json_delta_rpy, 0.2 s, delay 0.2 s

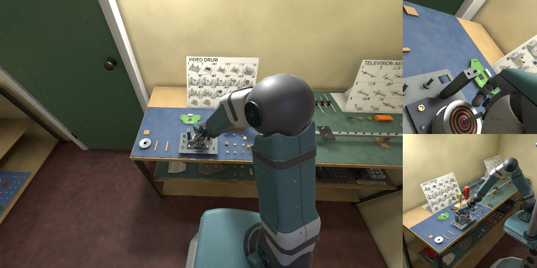R 486 285 57, 1 1 -100, 85 53 1, 31, tips 16 14 109, 17 76 108, 6 44 63. Base. Head 10 53. Camera 13 186 729, 59 11 -80, 18 -98 0

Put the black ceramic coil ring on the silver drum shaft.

{"arm": {"position": {"x": 0.0, "y": 0.2, "z": 17.6}, "thumb": {"thumb_x": -0.2, "thumb_y": 3.0, "thumb_z": -2.6}, "index": {"index_x": -1.0, "index_y": 2.4, "index_z": -0.1}, "middle": {"middle_x": 0.0, "middle_y": -1.0, "middle_z": 5.6}}}
